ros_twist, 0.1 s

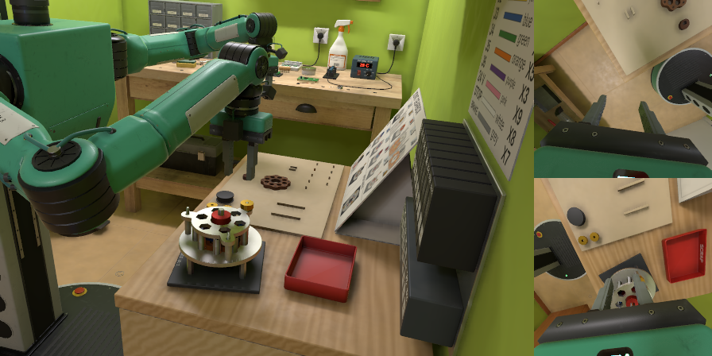R 563 -108 162, 0 0 -100, 98 -17 1, 37. L 470 429 183, 0 0 -100, -70 -71 0, 60. Camera 766 -878 503, -17 90 -41, 98 21 6

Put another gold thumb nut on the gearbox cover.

right_twist: {linear: {x: -0.033, y: 0.072, z: -0.005}, angular: {x: 0.00, y: 0.00, z: 0.00}}
right_gripper: {position: 0.037}
left_twist: {linear: {x: 0.000, y: 0.000, z: 0.000}, angular: {x: 0.00, y: 0.00, z: 0.00}}
left_gripper: {position: 0.060}
